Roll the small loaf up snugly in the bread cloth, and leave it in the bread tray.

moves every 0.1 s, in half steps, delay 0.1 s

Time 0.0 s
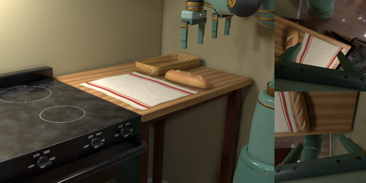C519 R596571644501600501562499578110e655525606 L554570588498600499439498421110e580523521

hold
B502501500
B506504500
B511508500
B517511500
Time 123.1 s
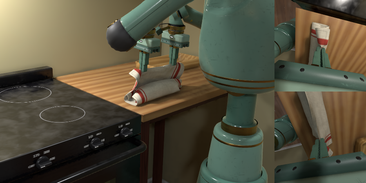C519 R541596612496600505434493575003e603560643 L510595583495600507432492573002e492549512

R520510476 L519512479
R519512479502500502500 L517514479502500502500
R517516481 L515516481503500504500
R517516481502500502500 L515518483
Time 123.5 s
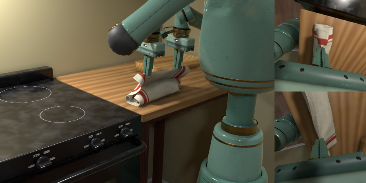C519 R545598608494600507434491575003e606562642 L514597579494599508433489573002e493550507

R517516483503500504500 L514516485502500502500
R516518485 L514518485502500502500
R514520485502500502500 L512518488503500504500
R512520486502498502500e515516481 L510520488
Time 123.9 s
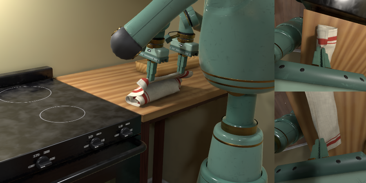C519 R548602604492599509434489575003e609564639 L517601576492599510433487573002e495553503

R510518488502498502500 L508518490502500502500
R508518488502500502500 L508516490502500502500
R507518491503500504500 L507514493503500504500
R507518493 L507514493
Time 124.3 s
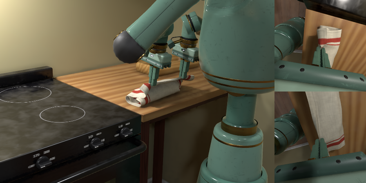C519 R550606602491599510434486574003e612567636 L519605574490599511433485573002e498555500

R507516495502500502500 L505514493502500502500
R506516497 L503516493
R504516497502500502500 L503516495502500502500
R502516500 L502516498
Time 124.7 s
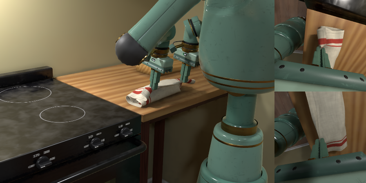C519 R551610601490599512434484574003e614568635 L520608573489599513433483572002e499556498

R502514502 L502514500502500502500
R502512500500500502500 L502514500
R500510500 L502510498
R500508500 L502506498
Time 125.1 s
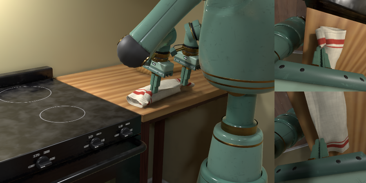C519 R551613601489599513434483574003e615568635 L520612573488598514433482572002e500557497

L502502498500500502500
L500500500
L500500500
hold
hold
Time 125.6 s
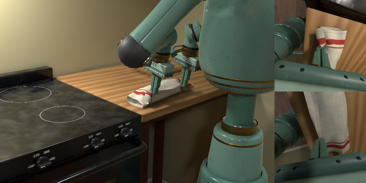C519 R551614601488599513434483574003e615568635 L520612572488598514433481572002e501557497

R502502500
R502504500 L502504500
R500506500 L502506498
R500506498 L500508498
R500506498 L500508498
